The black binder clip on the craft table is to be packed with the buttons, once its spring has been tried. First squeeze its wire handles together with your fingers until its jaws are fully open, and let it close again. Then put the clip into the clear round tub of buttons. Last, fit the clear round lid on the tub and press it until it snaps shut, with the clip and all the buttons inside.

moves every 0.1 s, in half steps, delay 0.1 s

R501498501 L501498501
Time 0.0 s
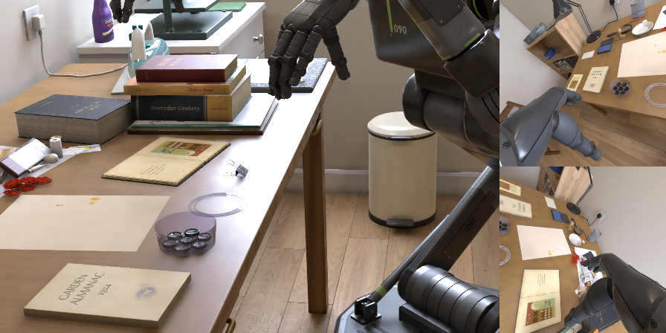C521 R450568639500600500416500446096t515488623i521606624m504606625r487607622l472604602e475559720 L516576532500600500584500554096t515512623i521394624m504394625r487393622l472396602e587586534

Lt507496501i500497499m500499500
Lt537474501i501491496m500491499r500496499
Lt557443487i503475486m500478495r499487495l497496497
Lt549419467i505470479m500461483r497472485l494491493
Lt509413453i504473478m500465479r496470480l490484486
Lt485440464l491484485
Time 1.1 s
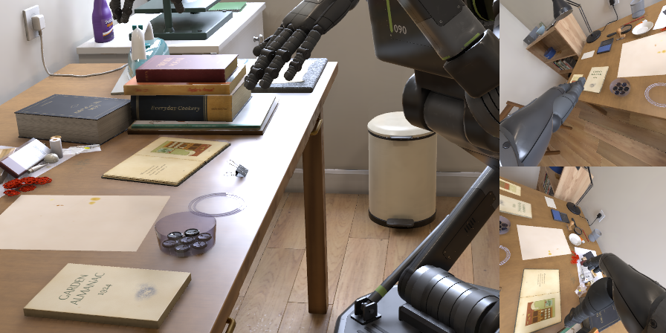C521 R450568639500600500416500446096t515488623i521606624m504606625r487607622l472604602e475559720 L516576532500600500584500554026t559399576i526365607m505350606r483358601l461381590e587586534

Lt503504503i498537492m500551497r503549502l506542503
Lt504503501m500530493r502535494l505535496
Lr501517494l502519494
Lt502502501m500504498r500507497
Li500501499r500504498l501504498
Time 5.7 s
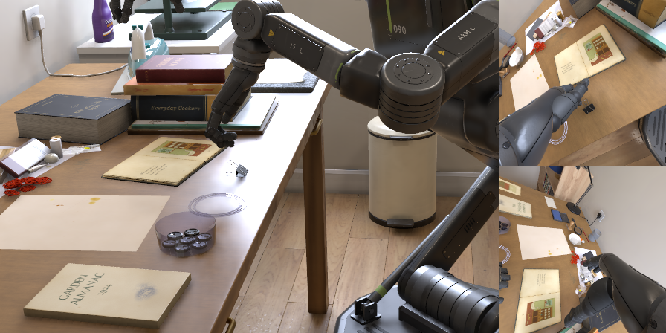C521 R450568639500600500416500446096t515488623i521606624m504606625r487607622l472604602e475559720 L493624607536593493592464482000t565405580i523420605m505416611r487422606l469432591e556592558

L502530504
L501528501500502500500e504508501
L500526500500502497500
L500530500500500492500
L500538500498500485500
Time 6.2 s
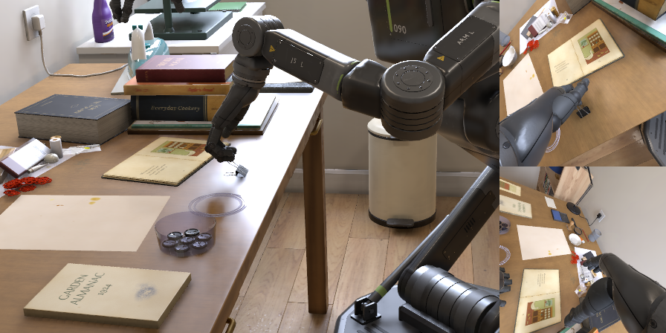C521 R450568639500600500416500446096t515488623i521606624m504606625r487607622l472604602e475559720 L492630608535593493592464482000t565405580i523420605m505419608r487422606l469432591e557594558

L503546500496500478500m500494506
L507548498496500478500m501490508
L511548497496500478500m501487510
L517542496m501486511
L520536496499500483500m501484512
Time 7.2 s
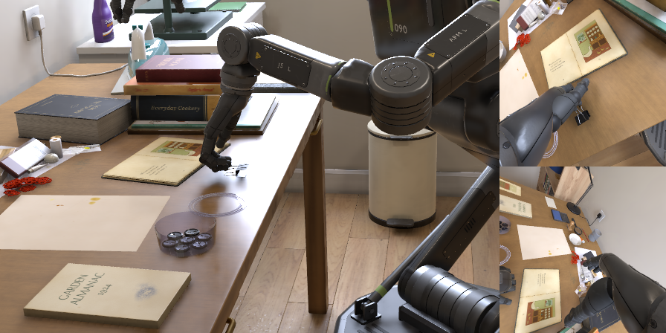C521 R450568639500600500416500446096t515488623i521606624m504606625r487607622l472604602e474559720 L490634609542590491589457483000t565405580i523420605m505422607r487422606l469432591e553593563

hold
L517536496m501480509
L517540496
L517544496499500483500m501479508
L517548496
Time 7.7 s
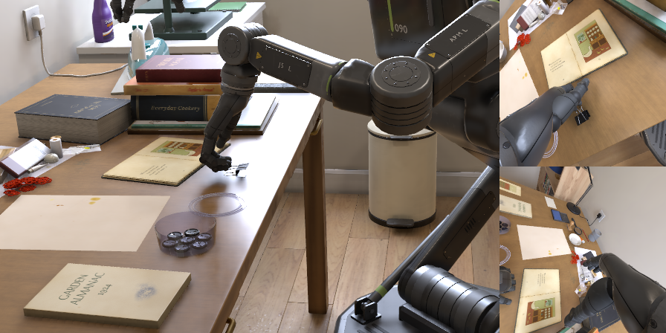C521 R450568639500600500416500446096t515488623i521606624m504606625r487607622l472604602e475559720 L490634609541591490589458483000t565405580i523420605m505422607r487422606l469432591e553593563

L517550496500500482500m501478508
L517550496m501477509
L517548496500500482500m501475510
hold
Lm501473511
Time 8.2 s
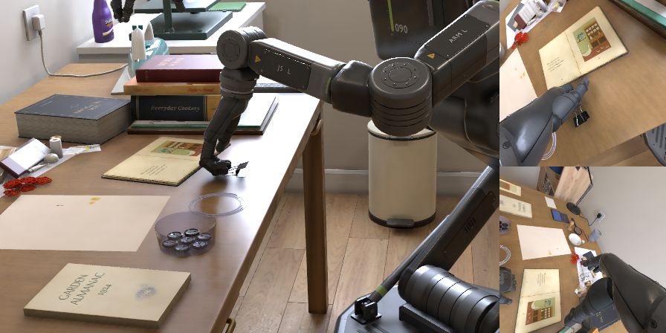C521 R450568639500600500416500446096t515488623i521606624m504606625r487607622l472604602e475559720 L490636609542590490589457483000t565405580i523420605m505424604r487422606l469432591e553594563

hold
Lm501472511
hold
L518534495m502471511
L518526495502500486500
L518514495m502471510
L520506496502500489500
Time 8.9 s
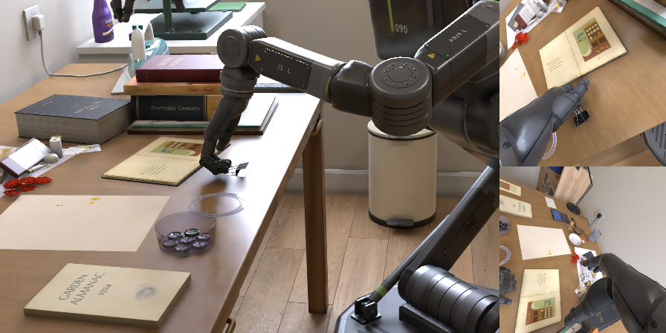C521 R450568639500600500416500446096t515488623i521606624m504606625r487607622l472604602e475559720 L490634609542590490589457483000t565405580i523420605m505420605r487422606l469432591e553594563

L517500496
L515498498501500490500
L513494498502500491500m501480506
L513490498501502493500m500483506
L511484497m500488505
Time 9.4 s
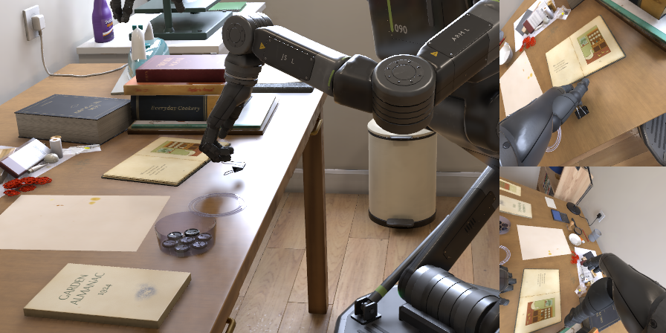C521 R450568639500600500416500446096t515488623i521606624m504606625r487607622l472604602e475559720 L491628609540591492590459483000t565405580i523420605m505407610r487422606l469432591e554592561

L511476497501500493500m500495504e494480497
L507458498m501497504e490462493
L506446500m500504502e490448491
L504446501m500512499e488452495
L503458500m499513497e493458496
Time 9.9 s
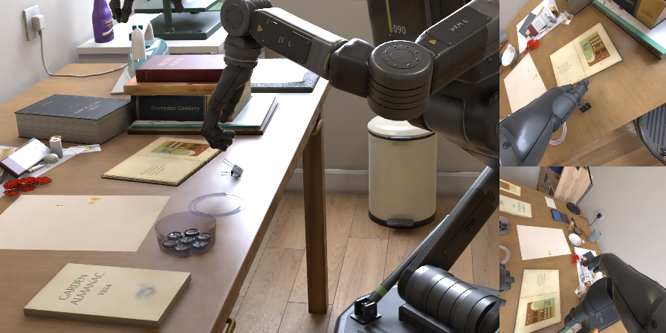C521 R450568639500600500416500446096t515488623i521606624m504606625r487607622l472604602e475559720 L493620609542590492589457483000t565405580i523420605m505402616r487422606l469432591e553586559

L503478500e494474497
L501490499m500506497
hold
hold
hold
Lt502502501i500499503
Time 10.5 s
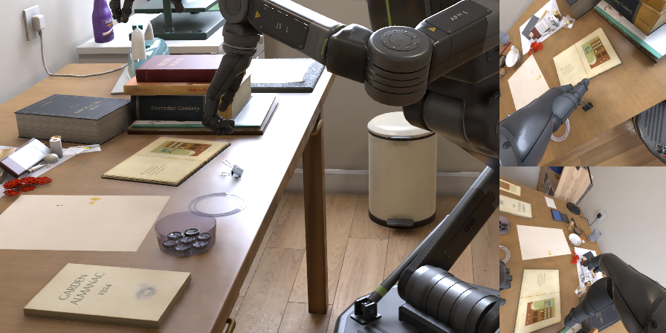C521 R450568639500600500416500446096t515488623i521606624m504606625r487607622l472604602e475559720 L493615608543590492588456483000t565405580i523420605m505416611r487422606l469432591e552580558

Lt510520514i498494512m499509497r500504498l500501499
Lt506553533i496485518m500527486r501518494l501509497
Lt478580541i494482515m501535472r502531477l506522487
Lt443585528i494487507m501527472r503530469l509526477
Lt451553512r502517472l512518476
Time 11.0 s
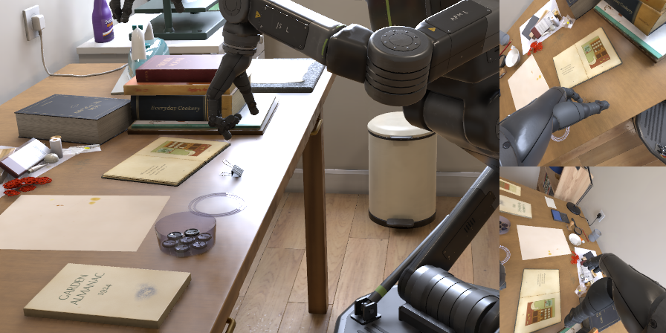C521 R450568639500600500416500446096t515488623i521606624m504606625r487607622l472604602e475559720 L493616609543590492588456483030t561469620i518400624m505448590r488448591l469450583e552580558

Lt467527499i498496499m501503492r501507483l507508485
Lt487511497i500497499m501502494l501501492
Lm500502496r500501496l501500496
Lt498503499l500499497
hold
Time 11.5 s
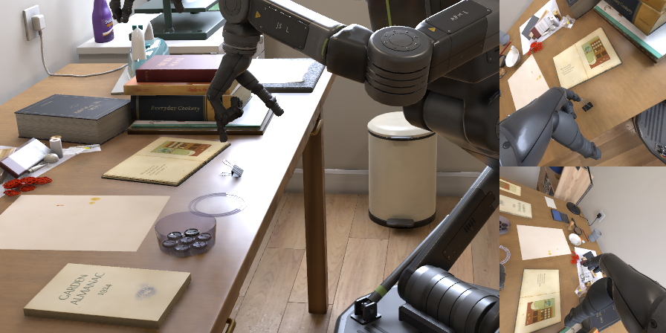C521 R450568639500600500416500446096t515488623i521606624m504606625r487607622l472604602e475559720 L493616609543590492588456483071t515512623i515395624m506457575r490459566l478461560e552580558

Ll500500499
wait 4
L499496486499496501500t500492502i500509502
L493494469497488506500t500487502i500514502
L486490444496478510500t500485501i500516501
L479486427496472513500t500489500i500512500
L474484415497466516500t500492499i500511499
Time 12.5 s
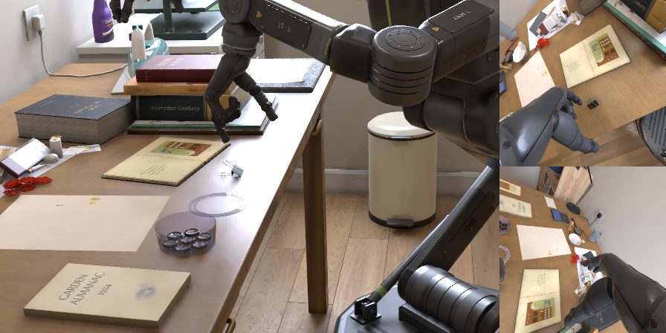C521 R450568639500600500416500446096t515488623i521606624m504606625r487607622l472604602e475559720 L491615603540591493591459490052t515500625i515409626m506457575r490459566l478461560e553579556

L474484412495464517500t500490500i500512500
L474486412494464516500t500488500i500512500
L474484415494466516500t500489500i500512500
L473488416495468514500t500491500i500512500
L476492419495468514500t500491500i500512500
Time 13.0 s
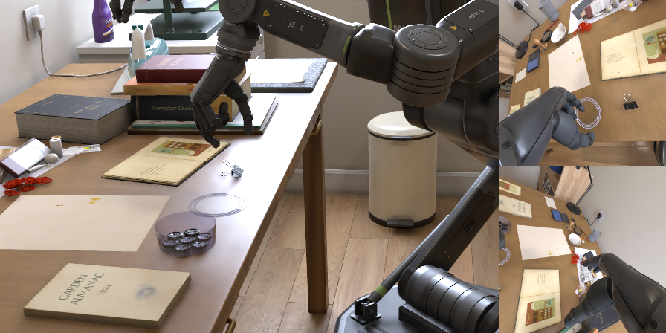C521 R450568639500600500416500446096t515488623i521606624m504606625r487607622l472604602e475559720 L484612582529596500594471519026t515483625i515427625m506457575r490459566l478461560e559578549

L479502425495470514500t500490500i500505500
L479508430495472514500t500489500i500504500
L482514433496472513500t501490498i502511497m500500499r500500499l501500499e511502491
L481516437496474513500t500499500i500502500m501500500r501500500l501500500
L483516436495474512500t500496499i500503499
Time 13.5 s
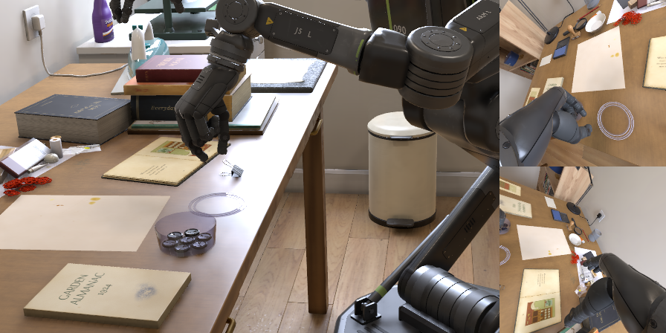C521 R450568639500600500416500446096t515488623i521606624m504606625r487607622l472604602e475559720 L477613562517599503587484546002t515467624i517443624m506457574r490459566l479461559e564578546

L483516436495474512500t501483494i502514494m500500498r500500498l500500498
L481516437495474512500t500499500i500498501m499500500r499500500l500500501
L480516436496474513500t500497499i500502500m499500499l500500499
L480514439496474513500t499507503i498491503m500500501l500500501
L483514441496476513500i499494501r500500501
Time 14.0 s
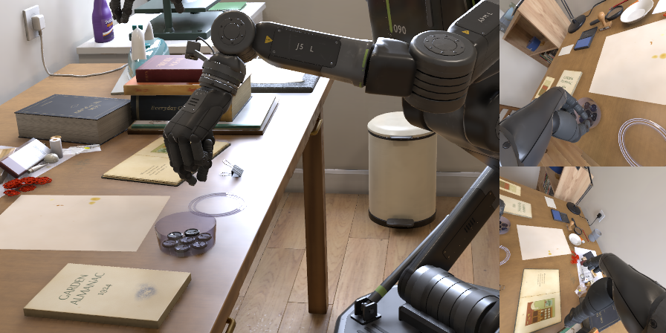C521 R450568639500600500416500446096t515488623i521606624m504606625r487607622l472604602e475559720 L471618546506600502576494565000t515462623i517446624m506457573r490460565l479461559e564580546

L488512454496480510500
L493508466496486507500
L496502483
L501498496499498501500
L503498500
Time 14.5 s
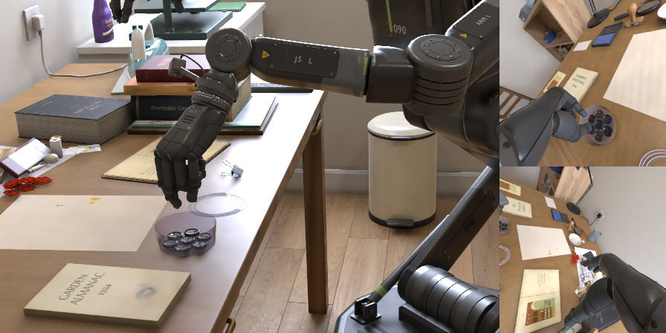C521 R450568639500600500416500446096t515488623i521606624m504606625r487607622l472604602e475559720 L468620537500600500568500574004t514467625i516439625m506456574r490460566l478461560e563581547

hold
hold
L503510500
L501524501
L501542501
L501548501e500518506
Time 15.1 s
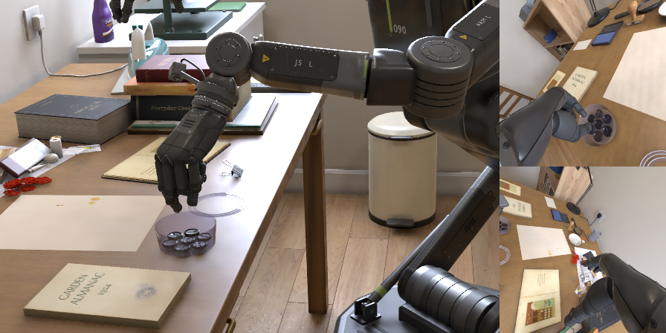C521 R450568639500600500416500446096t515488623i521606624m504606625r487607622l472604602e475559720 L468623537500600500567500574004t514467625i516439625m506456574r490460566l478461560e564582547

L503546500e502516504
L503536500
L503526500
L501518501
L501508501
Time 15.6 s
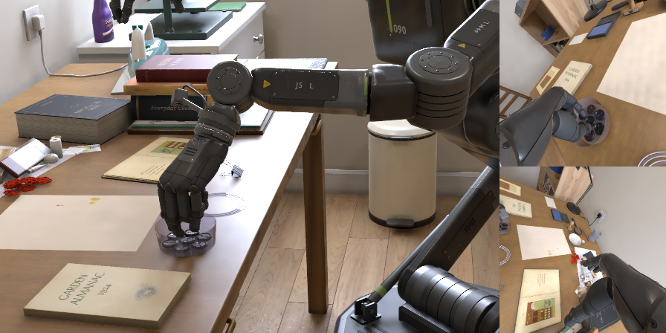C521 R450568639500600500416500446096t515488623i521606624m504606625r487607622l472604602e475559720 L468633537500600500567500574004t514467625i516439625m506457574r490460566l478461560e564587548

L501506501
hold
Lt501500499
hold
hold
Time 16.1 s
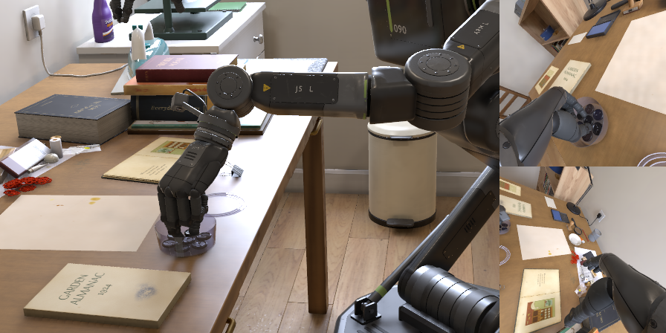C521 R450568639500600500416500446096t515488623i521606624m504606625r487607622l472604602e475559720 L467634537500600500567500574004t514467625i516439625m506457574r490460566l478461560e564587548

Lt501501500
hold
Lt501502501
hold
Lt500500501i500502500
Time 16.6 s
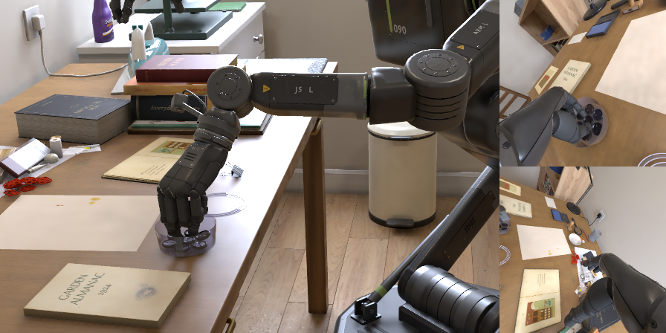C521 R450568639500600500416500446096t515488623i521606624m504606625r487607622l472604602e475559720 L467634537500600500567500574003t515466624i516439625m506457574r490460566l478461560e564587548

Lt500497501i500504501
Li500504500
Lt500496500i501505500
Lt500495500i501507500
Lt500499500
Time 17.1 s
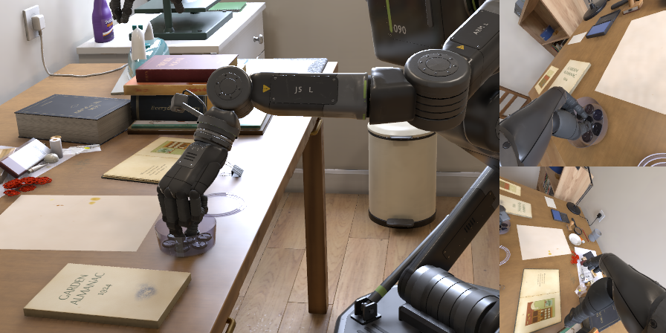C521 R450568639500600500416500446096t515488623i521606624m504606625r487607622l472604602e475559720 L467634537500600500567500574000t515463625i516443626m506457574r490460566l478461560e564587548

Lt500496498i500504498
Lt500492497i501507497m500500497r500500497l501500498
Lt501490496i502508496
Lm500500497r500500497l501499497
Lt501490497m500500497r500500497
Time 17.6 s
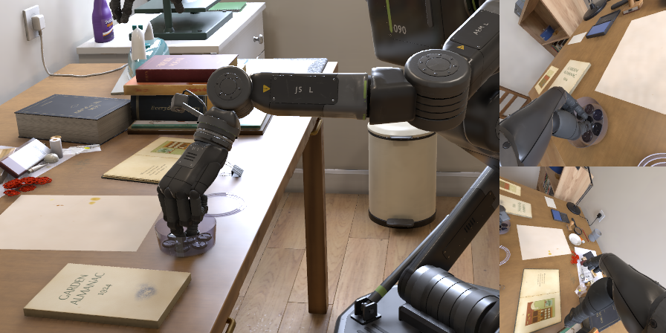C521 R450568639500600500416500446096t515488623i521606624m504606625r487607622l472604602e475559720 L467634537500600500567500574000t515463625i516444626m506456572r490460564l479461558e564587548

Lm500500497l501500497
Lm500500497r500500497l500500498
hold
Lm500500497r500499497l500500498
hold
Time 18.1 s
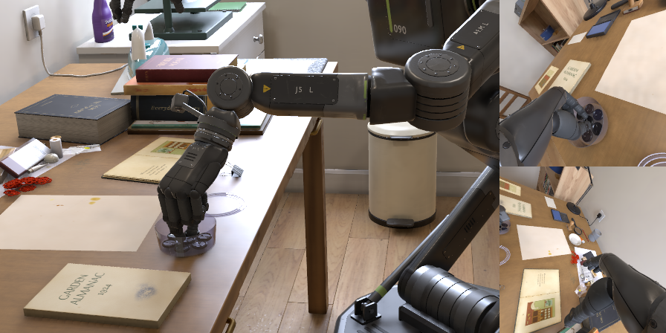C521 R450568639500600500416500446096t515488623i521606624m504606625r487607622l472604602e475559720 L467634537500600500567500574000t515463625i517444626m506456568r490460560l479460554e564587548

L503496500m500500497r500499497l500499498
L503492500
L503484500
L503476500t500493498i500507498m500499499r500498499l500499499
L508476497500496500500t500494498i500505498m500499501r500499501l501500501
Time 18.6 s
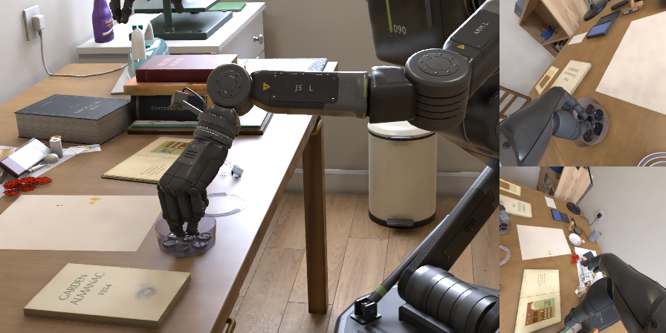C521 R450568639500600500416500446096t515488623i521606624m504606625r487607622l472604602e475559720 L468632537500600500567500574000t515463625i517444626m506456564r490458557l478459552e564586548

L517482491500492500500m500500502r500500502
L523490486500488500500m500500503r500501503l501501502
L530496481500486500500
L526504483500488500500
L517508491500492500500
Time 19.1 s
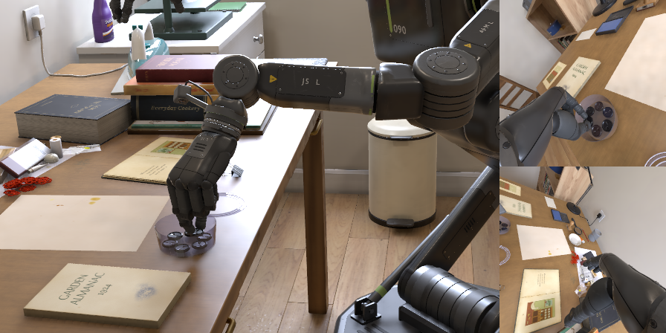C521 R450568639500600500416500446096t515488623i521606624m504606625r487607622l472604602e475559720 L472630534500600500561500579000t515463624i516443625m506456567r490459559l479460554e566586546

L507508498
L503506500
L503504500
hold
hold
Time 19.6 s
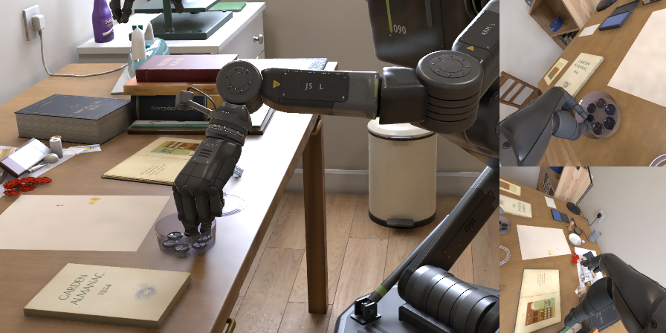C521 R450568639500600500416500446096t515488623i521606624m504606625r487607622l472604602e475559720 L473632534500600500559500581000t515463624i516443625m506456567r490459560l479460554e567587545

hold
Lt501495499i501505499m500501501r500500501l500500501
Lt500497499i500503499m500501503r500500502l500500502
Lt500501500i500499500m500501504r500502503l500500503
Lt500503500i499497500m500501504r500502504l500500503
Lt500504500i499496500m500501503
Lt500503500m500500502r500500502l500500502
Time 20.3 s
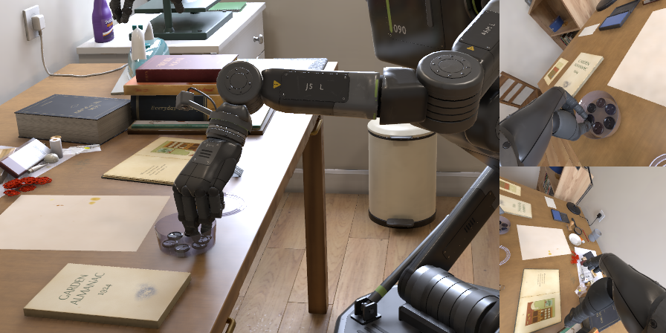C521 R450568639500600500416500446096t515488623i521606624m504606625r487607622l472604602e475559720 L473632534500600500559500581000t515464624i516442626m507457571r490460563l478460557e568587545

Li500499500m500499502r500500502
Lr500499501
Lr500499501l500501501
hold
L501496501l501501501
L501490501
L500482503501500501500
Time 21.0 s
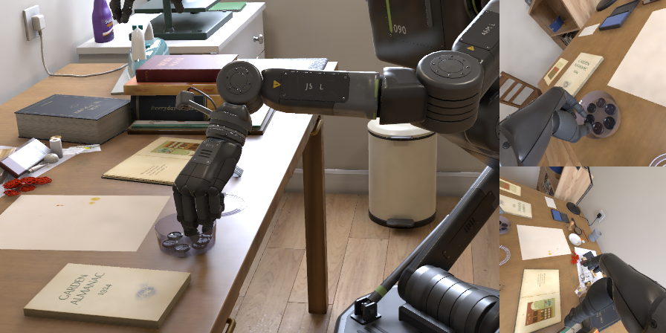C521 R450568639500600500416500446096t515488623i521606624m504606625r487607622l472604602e475559720 L473632534500600500559500581004t515467624i516440626m507456574r490460566l479461560e567587545

L492480509505504507500
L481482515509506511500
L470488524514510518500
L463492532517512520500e496506504
L465498530515512519500e496508504
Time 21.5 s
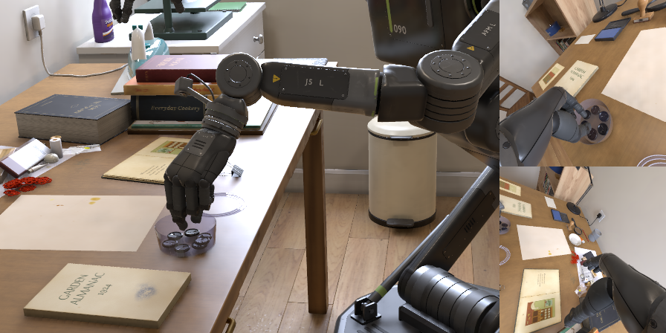C521 R450568639500600500416500446096t515488623i521606624m504606625r487607622l472604602e475559720 L468629538492599507563500578004t515467624i516440626m507456574r490460566l479461560e567587545

L471496523512508516500e495506506
L485498514508504510500
hold
hold
hold
L503506500
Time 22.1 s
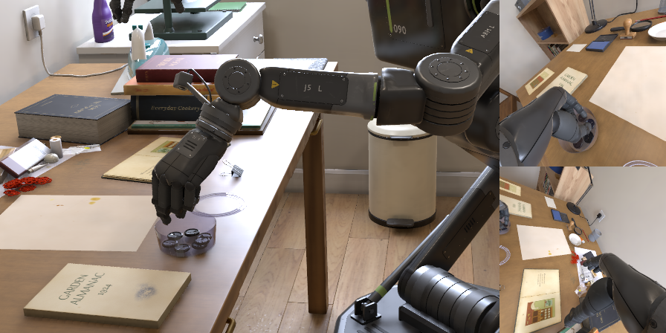C521 R450568639500600500416500446096t515488623i521606624m504606625r487607622l472604602e475559720 L463629542484598515567500574004t515467624i516440626m507456574r490460566l479461560e567588546

L501514501
L501520501
L501520501
L503516500
L503512500
